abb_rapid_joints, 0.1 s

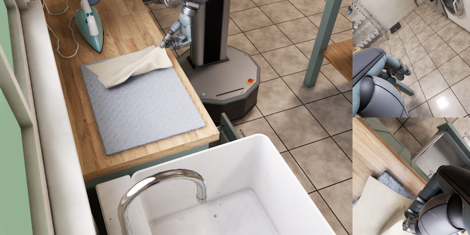R joints 11 16 111 -12 -116 -103, 494 -482 929, 16 -88 -44, -4 44 -90, 0, tips 15 47 149, 20 62 150, 8 53 75, -12 51 66, -26 50 61. L joints 32 13 97 9 -91 10, 729 266 1005, 0 0 -100, -100 0 0, 114, tips 18 13 147, 25 -124 148, 5 -124 149, -15 -125 145, -33 -123 122. Torso joints 869. Camera 1721 -848 1879, -64 21 -73, 34 94 -3
T_ROB_R: MoveAbsJ [10.6,15.5,111.5,-12.0,-115.5,-103.1], vmax, fine, tool0;
T_ROB_R: g_MoveTo 0.0;
T_ROB_R: Set_thumb [15.1,46.9,148.7];
T_ROB_R: Set_index [19.6,61.9,149.7];
T_ROB_R: Set_middle [7.6,53.3,74.9];
T_ROB_R: Set_ring [-12.3,51.0,66.4];
T_ROB_R: Set_little [-26.2,49.6,60.5];
T_ROB_L: MoveAbsJ [32.4,12.9,96.6,9.3,-90.6,10.2], vmax, fine, tool0;
T_ROB_L: g_MoveTo 114.2;
T_ROB_L: Set_thumb [17.9,12.6,147.0];
T_ROB_L: Set_index [25.1,-124.1,148.4];
T_ROB_L: Set_middle [4.8,-124.5,149.1];
T_ROB_L: Set_ring [-14.9,-125.3,144.6];
T_ROB_L: Set_little [-33.4,-122.9,122.4];
Set_torso [868.6];

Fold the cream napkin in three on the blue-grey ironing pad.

T_ROB_R: MoveAbsJ [10.3,15.0,110.2,-12.4,-113.3,-102.1], vmax, fine, tool0;
T_ROB_R: Set_thumb [18.6,59.0,145.0];
T_ROB_R: Set_index [21.5,49.8,145.9];
T_ROB_R: Set_middle [7.6,53.3,74.8];
T_ROB_R: Set_ring [-11.7,51.5,66.0];
T_ROB_R: Set_little [-25.7,49.7,60.5];
